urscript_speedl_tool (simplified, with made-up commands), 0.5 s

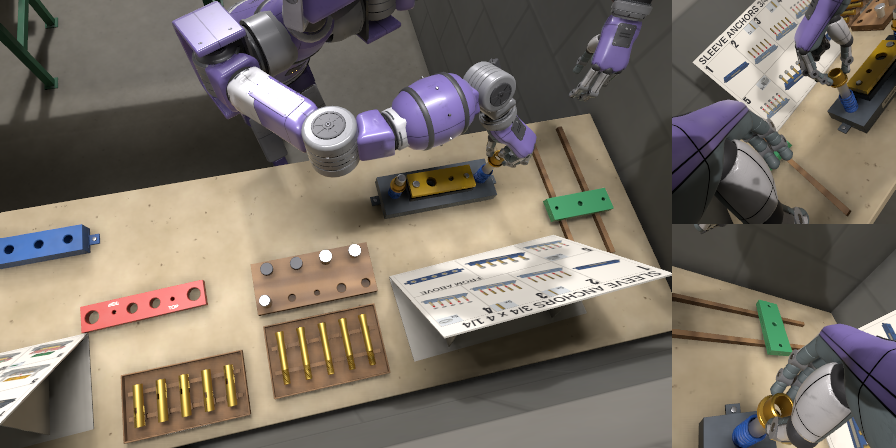R 393 775 417, 1 100 0, 92 -1 -40, 21, tips 14 28 124, 24 63 125, 6 65 125, -10 43 56. L 557 711 565, 0 100 0, 19 0 98, 50, tips 15 -14 124, 24 -79 125, 6 -79 125, -10 -40 66. Base. Camera 920, 4 95 31, 100 -4 0

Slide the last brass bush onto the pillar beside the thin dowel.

right: speedl(in_tool([-0.003, -0.002, 0.002, 0.01, -0.04, 0.00]), a=5)
right: rq_move(240)
right: set_thumb([0.002, 0.000, 0.000])
right: set_index([0.000, 0.000, 0.000])
right: set_middle([0.000, 0.000, 0.000])
right: set_ring([0.000, 0.000, 0.000])
left: speedl(in_tool([0.000, 0.000, 0.000, 0.00, 0.00, 0.00]), a=5)
left: rq_move(122)
left: set_thumb([0.000, 0.000, 0.000])
left: set_index([0.000, 0.000, 0.000])
left: set_middle([0.000, 0.000, 0.000])
left: set_ring([0.000, 0.000, 0.000])
set_base([0.000, 0.000, 0.000])
